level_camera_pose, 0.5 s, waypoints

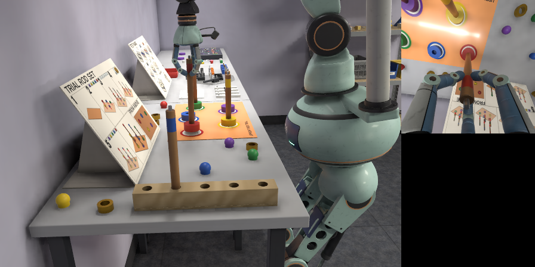R -45 220 1158, 0 100 0, -34 0 -94, 13, tips 0 -16 144, 12 7 144, -12 7 143. Base. Camera 433, -1 35 94, 100 4 0
R489555540500600500466500406013t500500500i500500500m500500500 B500500500

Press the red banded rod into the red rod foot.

R489558539500600500466500406000t500506497i493496496m507496496
